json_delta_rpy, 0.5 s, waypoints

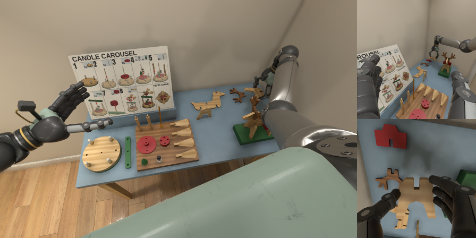R 530 -674 123, 7 8 -100, -100 -2 -7, 58, tips 0 -39 144, 23 31 146, 0 37 146, -23 39 146. L 477 95 414, 36 -93 -7, -93 -36 -5, 126, tips 0 76 145, 23 -74 147, 0 -74 147, -23 -74 147. Base. Camera 120 -28 777, 51 -20 -83, -37 -93 0

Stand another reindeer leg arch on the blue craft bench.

{"right": {"position": {"x": 58.3, "y": 115.4, "z": 84.7}, "rotation": {"roll": -10.8, "pitch": -13.6, "yaw": 12.4}, "grip": 0.34, "thumb": {"thumb_x": 0.0, "thumb_y": 26.5, "thumb_z": -6.5}, "index": {"index_x": 0.0, "index_y": -11.8, "index_z": -2.2}, "middle": {"middle_x": 0.0, "middle_y": -18.0, "middle_z": -3.1}, "ring": {"ring_x": 0.0, "ring_y": -18.0, "ring_z": -3.0}}, "left": {"position": {"x": -0.5, "y": 0.9, "z": 0.0}, "rotation": {"roll": -0.1, "pitch": 0.0, "yaw": 0.0}}, "base": {"forward": 0.0, "left": -0.1, "turn_left": 0.0}}
